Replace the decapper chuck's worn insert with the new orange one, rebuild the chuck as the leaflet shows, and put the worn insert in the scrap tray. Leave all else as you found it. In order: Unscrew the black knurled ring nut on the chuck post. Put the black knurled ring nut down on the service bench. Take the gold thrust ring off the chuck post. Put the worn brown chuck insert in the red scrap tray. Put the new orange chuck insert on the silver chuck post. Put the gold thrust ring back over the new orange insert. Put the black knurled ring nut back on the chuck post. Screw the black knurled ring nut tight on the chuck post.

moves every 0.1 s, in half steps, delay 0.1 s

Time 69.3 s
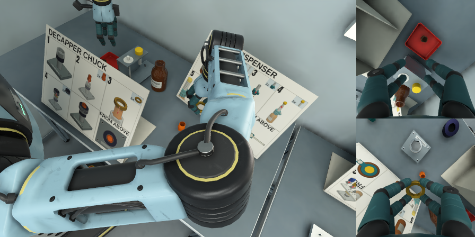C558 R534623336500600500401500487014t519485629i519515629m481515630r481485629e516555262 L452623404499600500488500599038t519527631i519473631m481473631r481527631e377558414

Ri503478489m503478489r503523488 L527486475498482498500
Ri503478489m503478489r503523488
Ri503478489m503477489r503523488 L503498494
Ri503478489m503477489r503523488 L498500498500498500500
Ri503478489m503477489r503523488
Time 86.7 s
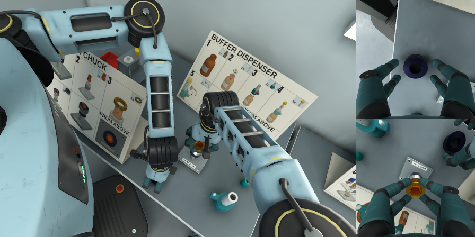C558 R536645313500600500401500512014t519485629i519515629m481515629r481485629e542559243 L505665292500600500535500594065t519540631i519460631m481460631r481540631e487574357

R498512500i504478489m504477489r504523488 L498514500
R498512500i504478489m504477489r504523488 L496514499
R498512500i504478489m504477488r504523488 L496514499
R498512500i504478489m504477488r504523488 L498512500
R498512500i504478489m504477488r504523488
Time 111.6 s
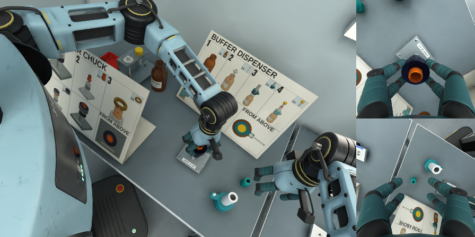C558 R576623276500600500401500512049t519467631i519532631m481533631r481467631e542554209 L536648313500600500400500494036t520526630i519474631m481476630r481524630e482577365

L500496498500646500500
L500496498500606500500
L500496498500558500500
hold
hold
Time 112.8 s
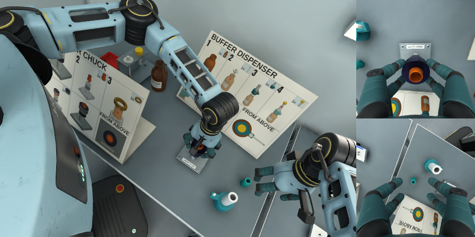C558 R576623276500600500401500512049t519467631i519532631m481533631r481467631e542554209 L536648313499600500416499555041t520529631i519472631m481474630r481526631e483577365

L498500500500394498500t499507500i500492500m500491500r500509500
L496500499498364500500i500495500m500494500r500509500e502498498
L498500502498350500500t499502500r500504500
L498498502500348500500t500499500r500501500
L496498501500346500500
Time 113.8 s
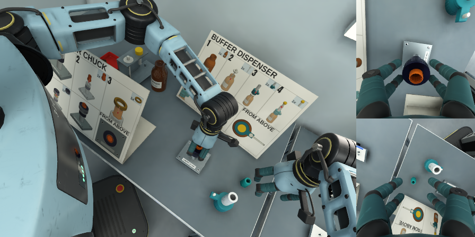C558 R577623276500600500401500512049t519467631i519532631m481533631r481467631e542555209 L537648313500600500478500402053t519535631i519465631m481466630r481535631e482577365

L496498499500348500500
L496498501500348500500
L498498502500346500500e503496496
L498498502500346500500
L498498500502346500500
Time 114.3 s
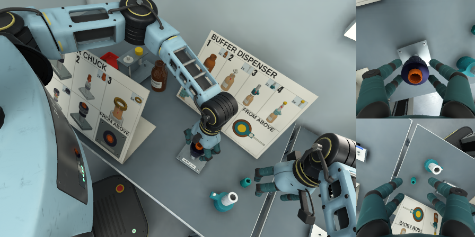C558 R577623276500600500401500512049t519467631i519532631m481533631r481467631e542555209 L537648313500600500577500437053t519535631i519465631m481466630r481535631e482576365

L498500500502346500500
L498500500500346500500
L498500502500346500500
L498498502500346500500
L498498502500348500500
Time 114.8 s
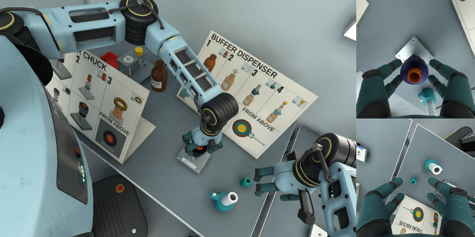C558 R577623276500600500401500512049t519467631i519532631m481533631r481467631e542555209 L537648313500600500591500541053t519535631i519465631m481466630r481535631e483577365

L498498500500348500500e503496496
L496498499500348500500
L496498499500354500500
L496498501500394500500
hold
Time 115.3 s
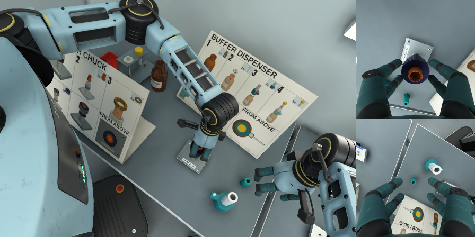C558 R577623276500600500401500512049t519467631i519532631m481533631r481467631e542555209 L537648313500600500506500600053t519535631i519465631m481466630r481535631e483576365

hold
hold
hold
L498498500500512500500t500494500i500506500m500506500r500494500
L498498500500530500500t500488500i500512500m500512500r500488500
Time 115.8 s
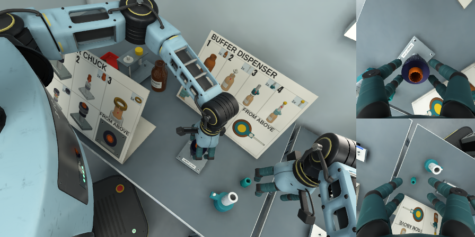C558 R577623276500600500401500512049t519467631i519532631m481533631r481467631e542555209 L536648313500600500492500600052t519534631i519466631m481467630r481535631e483576365

L496498499500570500500i500512500r500488500
L496500501500610500500i500511500m500510500r500488500
L496500501500638500500t499493498i500511497m500510498r500491498
L496500501500650500500t499484495i500525491m500523492r500479492
L496500501500652500500t499477491i500535484m500534485r500468486
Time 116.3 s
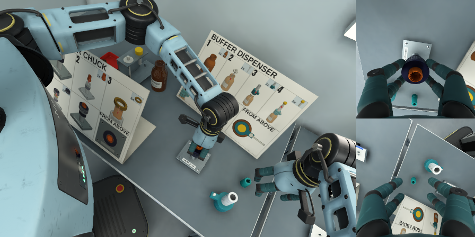C558 R577623276500600500401500512049t519467631i519532631m481533631r481467631e542555209 L536648313500600500561500579038t519527631i519473631m481474631r481525631e483576365

L496500501500654500500r500469486
L496500501500654500500r500470487
L497500504500654500500
L497500504500654500500t500479492m500532486
L497500504500654498500
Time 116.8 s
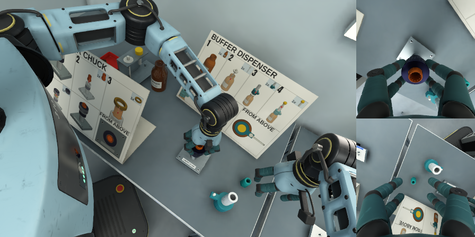C558 R576623276500600500401500512049t519467631i519532631m481533631r481467631e542555209 L536648313499600501598501480036t519526630i519473631m481475631r481524630e483577365

L499500504498654498500e502494498
L499498504498654500500
L499498504500654500500
L502498502500654500500
L502498502498654498500
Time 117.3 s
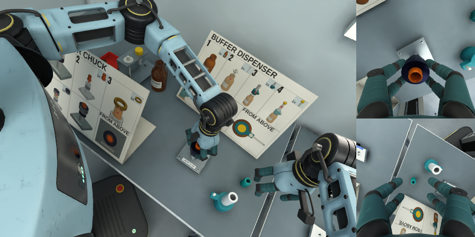C558 R576623276500600500401500512049t519467631i519532631m481533631r481467631e542555209 L536648313500600500526500403036t519526630i519474631m481475631r481524630e483576365

L502498502498652498500
L502498502498652498500
L502498500500654500500
L502498500500654500500
L502498498500654500500
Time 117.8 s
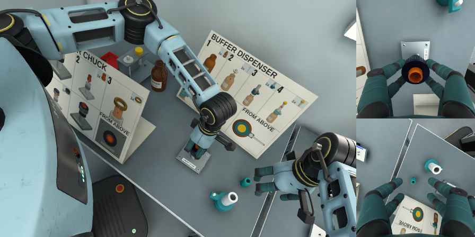C558 R576623276500600500401500512049t519467631i519532631m481533631r481467631e542555209 L536649313500600500425500434036t519526630i519474631m481476631r481524631e482577365

L502498498498654500500
L500498498498654500500
L500498498498654500500
L500498498500646500500
L498498498500604500500e505496493
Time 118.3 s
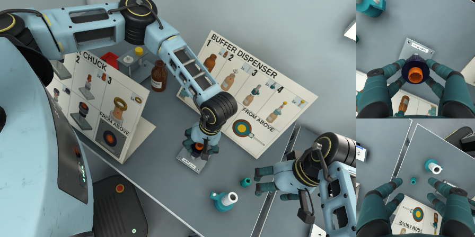C558 R577623276500600500401500512049t519467631i519532631m481533631r481467631e542555209 L536649313500600500407500537036t520526630i519474631m481476631r481524631e482577365

L498498498500556500500
L498498498500520500500
hold
hold
hold
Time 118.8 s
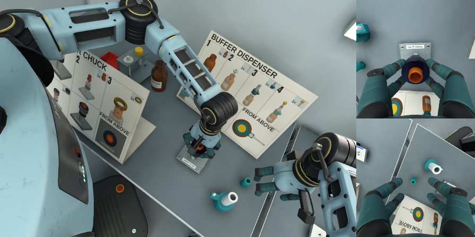C558 R577623276500600500401500512049t519467631i519532631m481533631r481467631e542555209 L536649313500600500419500559036t520526630i519474631m481476631r481524631e483576365

L498498498500494500500t499489497i500518494m500517494r500484495
L498498498500490500500t500499500i500499500m500499500r500499500
L498498500500484500500t500502500i500498500m500498500r500502500
L498498500500474500500t500504500i500496500m500496500r500504500
L498500500500436500500t500507500i500493500m500492500r500508500
L498500500500394500500t499507500i500492500m500491500r500509500
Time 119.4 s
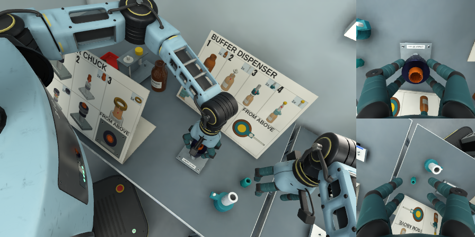C558 R577623276500600500401500512049t519467631i519532631m481533631r481467631e542555209 L536649313500600500413500550044t519530630i519471631m481472631r481528631e483576365

L498498500500364500500i500495500m500493500r500506500
L496498501500352500500t499501500i500498500m500497500
L496498501500350500500t500499501
L496498501500348500500
L498498500500348498500
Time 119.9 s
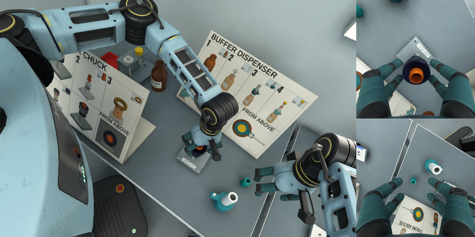C558 R577623276500600500401500512049t519467631i519532631m481533631r481467631e542555209 L536649313499600500410499457054t519535631i519465631m481465631r481535631e483577365

L498498500500348498500
L498500500500348498500
L496500499500348500500
L496498499500348500500
L498498502500348500500e503494496
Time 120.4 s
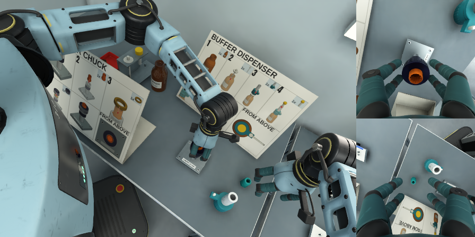C558 R577623276500600500401500512049t519467631i519532631m481533631r481467631e542555209 L536649313500600500497500400053t519534631i519465631m481465631r481535631e482577365

L498498502500348498500
L498498502500348500500
L496498499500348500500
L496498499500348500500
L496500499500350500500
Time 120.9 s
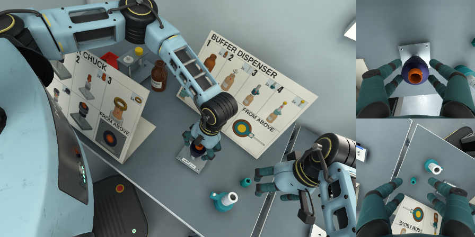C558 R577623276500600500401500512049t519467631i519532631m481533631r481467631e542555209 L536648313500600500588500452053t519534631i519465631m481465631r481535631e483576365

L498500502500350500500
L498500502500348500500
L498500502500348500500
L498500500500348500500
L498498500500348500500
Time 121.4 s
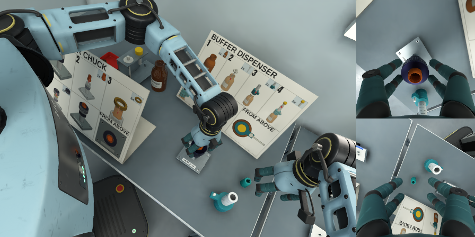C558 R577623276500600500401500512049t519467631i519532631m481533631r481467631e542555209 L536649313500600500583500556053t519534631i519465631m481465631r481535631e483576365

L498498502500348500500
L496498501500356500500
L496500501500398500500
L496500501500444500500
hold
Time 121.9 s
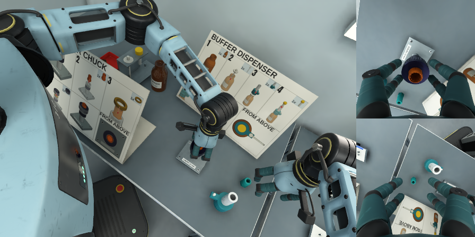C558 R577623276500600500401500512049t519467631i519532631m481533631r481467631e542555209 L536649313500600500501500600053t519534631i519465631m481465631r481535631e483576365

hold
hold
hold
L498498500500512500500t500488500i500512500m500512500r500488500
L498498500500530500500
L496498499500568500500t500488500i500512500m500512500r500488500
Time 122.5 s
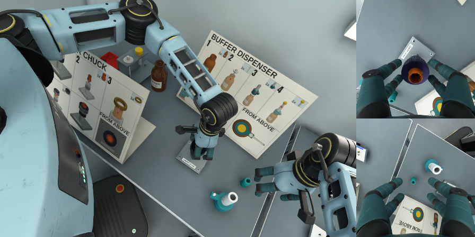C558 R577623276500600500401500512049t519467631i519532631m481533631r481467631e542555209 L536649313500600500500500600044t519529632i519469631m481469631r481531631e483577365

L496498501500604500500t500499500i500501500m500501500r500499500
L496498501500630500500t500490497i500515496m500513497r500487497
L496500501500640500500t500482493i500528489m500526490r500474490
L496500499500642500500t500476489i500537483m500535484r500465484e500496498
L496498499500644500500t499477491m500534485
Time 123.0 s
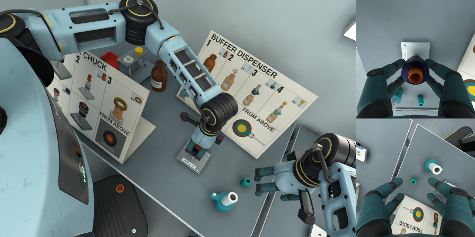C558 R577623276500600500401500512049t519467631i519532631m481533631r481467631e542555209 L536649313500600500571500571035t519524631i519474631m481474631r481526631e482577365

L496498501500644500500i500534485r500467485
L498496502500644500500
L498496502500644500500
L498496502500644500500
L498496502500644498500
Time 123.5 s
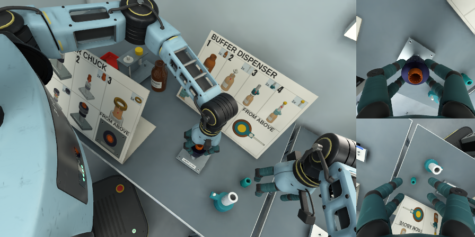C558 R577623276500600500401500512049t519467631i519532631m481533631r481467631e542554209 L536649313500600500597501475034t519524630i519474631m481475631r481525631e483576365

L498496502500644498500
L498496502500644498500
L498496502500640500500
L498496502500622500500
L498498502498602500500
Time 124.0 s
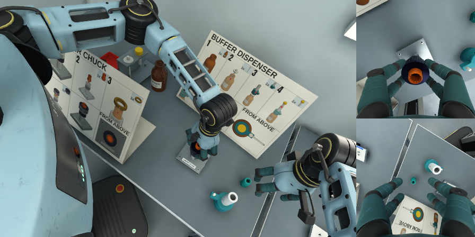C558 R577623276500600500401500512049t519467631i519532631m481533631r481467631e542554209 L536649313500600500529500404034t519524630i519474631m481475631r481525631e482576365

L498498502498586500500
L498496502498580500500
L498498502500578500500
L498498502500578500500t499481493i500531487m500530488r501471488
L498498502500578500500t499479492i501534485m501533485r501468485
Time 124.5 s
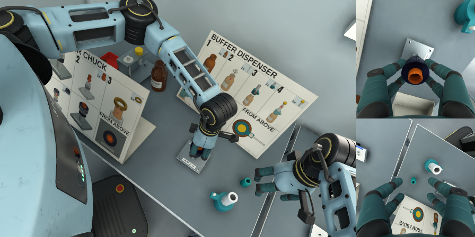C558 R577623276500600500401500512049t519467631i519532631m481533631r481467631e542554209 L536649313500600500467500406034t519524630i519474631m481475631r481525631e482577365

L498498502500580500500
L498496502498580500500
L497496504498580500500i501534485m501533485
L498496502498578500500
L498496502500576500500
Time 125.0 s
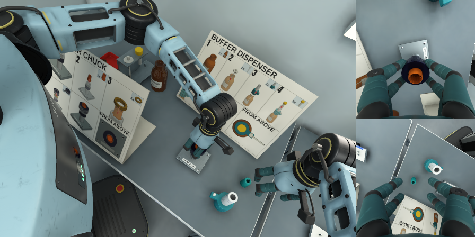C558 R577623276500600500401500512049t519467631i519532631m481533631r481467631e542554209 L536649313500600500421500438034t520524630i519474631m481475630r481525630e482577365

L498496502500564500500
L498498502500486500500i501534485m501531486r501468486
hold
hold
hold
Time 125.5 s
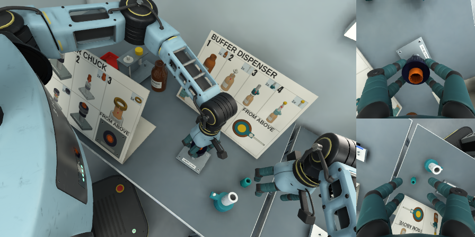C558 R577623276500600500401500512049t519467631i519532631m481533631r481467631e542554209 L536649313500600500415500448034t520524630i519475631m481476630r481525630e482577365

Li501533485m501531486r501468486
Lt499485495i501522492m501521492r501478492
Lt500497499i500506499m500505499r500495499
L498496500t500502500i500498500m500498500r500502500
L498494500t500504500i500497500m500497500r500504500
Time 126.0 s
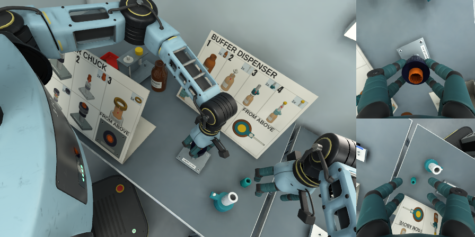C558 R577623276500600500401500512049t519467631i519532631m481533631r481467631e542554209 L536649313500600500415500447036t521526630i519474631m481475631r481526631e482577365

L496488499t499506500i500494500m500493500r500506500
L496472499t499520500i500480500m500479500r500520500
L496452499t499522500i500475499m500477500r500526499
L494430501t499516500i500482500m500483500r500518500
L487414504i500492500r500508500
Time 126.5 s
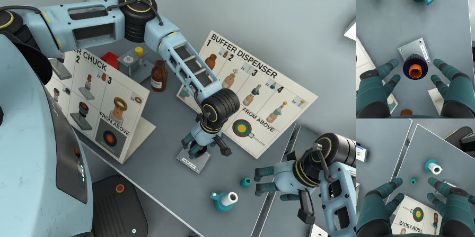C558 R577623276500600500401500512049t519467631i519532631m481533631r481467631e542554209 L536642313500600500416500446080t519548631i519452631m481453631r481549631e482574366

L470402508i500499500m500498500
L451398511i500501500r500499500
L428404515r500499500
L411416516
L406430514
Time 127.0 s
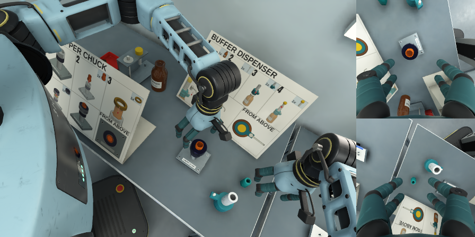C558 R577623276500600500401500512049t519467631i519532631m481533631r481467631e542554209 L526622315501600499416501446082t519549631i519451631m481451631r481549631e476564374

L410442511
L427456508
L447470508
hold
hold
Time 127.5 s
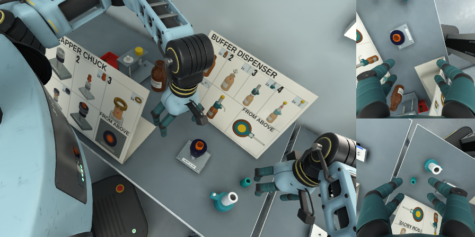C558 R576623276500600500401500512049t519467631i519532631m481533631r481467631e542554209 L512614317501600500416500446082t519549631i519451631m481451631r481549631e468560380

L494498501
hold
hold
hold
hold
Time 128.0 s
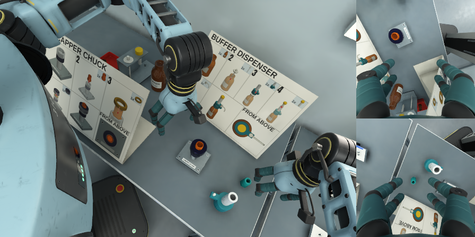C558 R576623276500600500401500512049t519467631i519532631m481533631r481467631e542554209 L512613317500600500416500446082t519549631i519451631m481451631r481549631e468560380

hold
hold
hold
hold
hold
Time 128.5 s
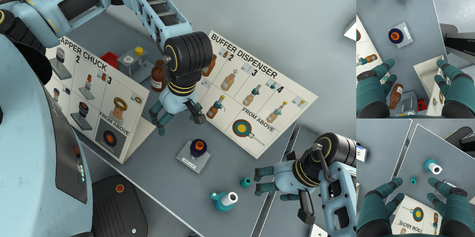C558 R577623276500600500401500512049t519467631i519532631m481533631r481467631e542554209 L512613317500600500416500446082t519549631i519451631m481451631r481549631e468560380

done
